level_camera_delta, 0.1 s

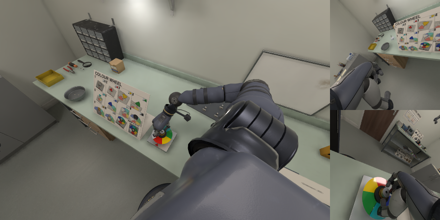R -17 631 328, 0 100 0, -77 0 -64, 21, tips 17 22 107, 17 72 107, 6 43 74, -10 40 66, -21 39 59. L -482 365 95, 0 100 0, 38 0 -93, 31, tips 16 -15 107, 16 -79 108, 6 -44 74, -10 -40 66, -21 -39 59. Head -45 52. Camera 703, 0 79 62, 100 0 0

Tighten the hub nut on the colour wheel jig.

R499499500500477500501t500500500i500501500m500500500r500500500l500500500 L500500500500500500501t500500500i499500500m500500499r500500500l500500500
